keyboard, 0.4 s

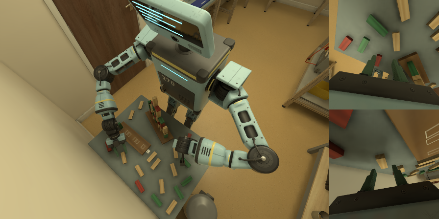R -301 962 233, 23 74 -63, 94 0 35, 44. L 87 898 249, 8 97 23, -94 0 33, 44. Base. Camera 1009, -2 87 50, 100 3 0

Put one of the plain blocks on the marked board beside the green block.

R> f12 s2
